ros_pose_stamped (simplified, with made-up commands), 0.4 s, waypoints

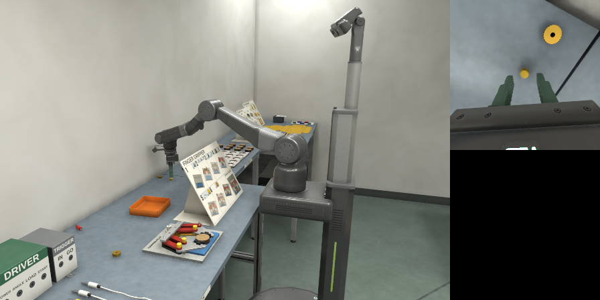R 762 -213 39, -1 0 -100, 47 -88 0, 39. Base. Camera -125 1458 644, 31 -92 -24, -95 -32 0
pose: {position: {x: 0.7624, y: -0.2132, z: 0.0386}, orientation: {x: -0.971, y: -0.240, z: 0.003, w: 0.001}}
gripper: {position: 0.0387}
base: {forward: 0.0000, left: 0.0000, turn_left: 0.000}

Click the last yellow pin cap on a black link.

pose: {position: {x: 0.7629, y: -0.2119, z: 0.0156}, orientation: {x: -0.971, y: -0.240, z: 0.003, w: 0.001}}
base: {forward: -0.0001, left: 0.0001, turn_left: 0.000}
